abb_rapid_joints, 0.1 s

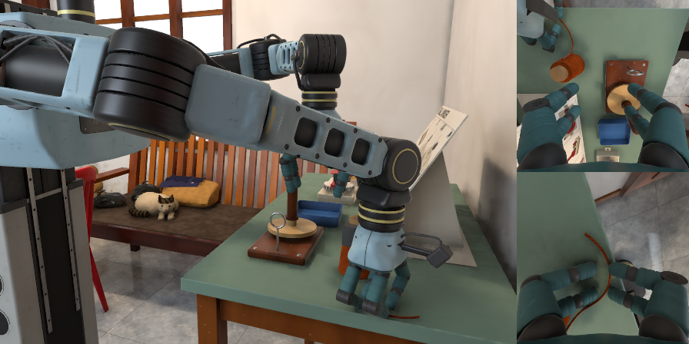R joints 85 13 -108 55 -83 72 -21, 578 -100 -8, 0 0 -100, -46 -89 0, 11, tips 19 -14 109, 19 14 109, -19 14 109, -19 -14 109. L joints 99 21 -97 89 -82 87 -120, 479 41 141, 0 0 -100, -99 13 0, 65, tips 19 41 131, 19 -40 131, -19 -41 131, -19 41 131. Torso joints 650. Base. Camera 533 -606 304, -23 95 -21, 97 24 0
T_ROB_R: MoveAbsJ [85.2,12.9,-108.2,55.1,-82.9,71.6,-21.2], vmax, fine, tool0;
T_ROB_R: g_MoveTo 11.4;
T_ROB_R: Set_thumb [18.6,-13.7,108.8];
T_ROB_R: Set_index [18.6,13.9,108.8];
T_ROB_R: Set_middle [-18.6,13.8,108.7];
T_ROB_R: Set_ring [-18.6,-13.8,108.6];
T_ROB_L: MoveAbsJ [99.1,21.2,-97.0,89.2,-81.7,86.6,-120.3], vmax, fine, tool0;
T_ROB_L: g_MoveTo 65.4;
T_ROB_L: Set_thumb [18.9,41.1,130.8];
T_ROB_L: Set_index [18.6,-40.4,131.2];
T_ROB_L: Set_middle [-18.6,-40.6,130.9];
T_ROB_L: Set_ring [-18.6,40.6,131.0];
Set_torso [650.4];
Set_base [0.0,0.0,0.0];

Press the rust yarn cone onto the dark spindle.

T_ROB_R: MoveAbsJ [84.7,12.3,-107.9,53.1,-82.8,71.7,-26.1], vmax, fine, tool0;
T_ROB_R: g_MoveTo 12.8;
T_ROB_R: Set_thumb [18.6,-15.1,109.7];
T_ROB_R: Set_index [18.6,14.2,109.4];
T_ROB_R: Set_middle [-18.6,14.2,109.0];
T_ROB_R: Set_ring [-18.6,-14.2,109.0];
T_ROB_L: MoveAbsJ [99.1,21.2,-97.1,89.2,-81.8,86.5,-120.2], vmax, fine, tool0;
T_ROB_L: g_MoveTo 65.9;
T_ROB_L: Set_thumb [18.9,41.3,130.8];
T_ROB_L: Set_index [18.6,-40.8,131.2];
T_ROB_L: Set_middle [-18.6,-41.0,130.9];
T_ROB_L: Set_ring [-18.6,41.0,131.0];
Set_base [0.0,-0.1,0.0];
